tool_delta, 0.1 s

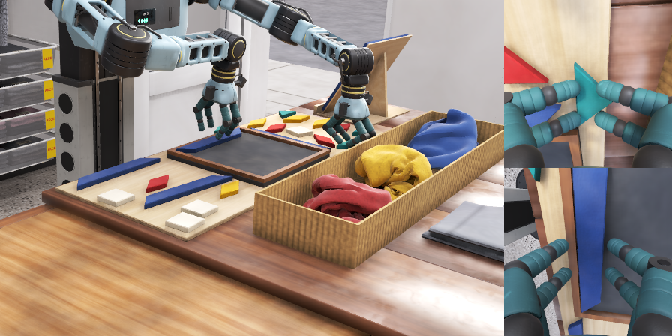R -66 533 1766, -11 99 12, 79 16 -59, 39, tips 19 -28 131, 19 28 131, -19 28 131, -19 -28 131. L 274 567 1772, 1 100 0, 78 -1 -63, 13, tips 19 15 109, 19 -15 109, -19 -15 109, -19 14 109. Base. Camera 594, 2 34 94, 100 -5 0

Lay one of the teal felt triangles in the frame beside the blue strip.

R480495484499499500501t500500500i500500500m500499500r500500500 L486485477500500500487t500496497i500506496m500506496r500494496 B500500500
